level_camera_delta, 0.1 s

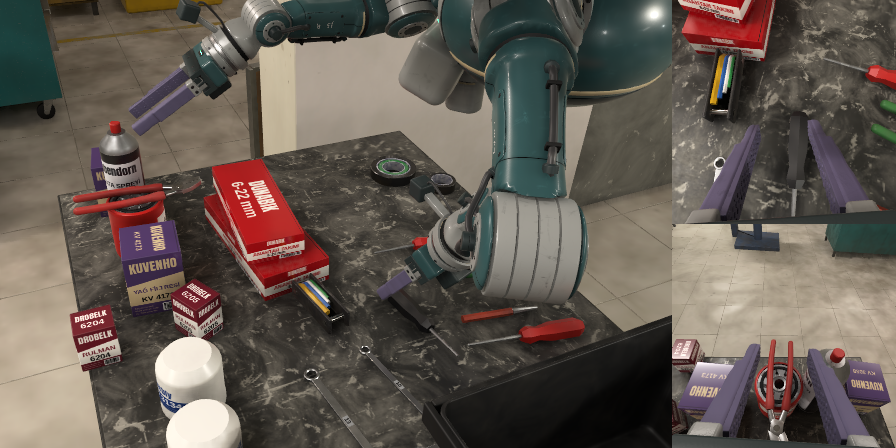R -273 428 872, -79 55 -26, -32 0 95, 48. L 104 599 719, -34 81 49, 75 -8 66, 48. Camera 669, 1 57 82, 100 -2 0

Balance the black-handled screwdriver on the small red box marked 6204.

R500500500500500500500 L524496481503511511500
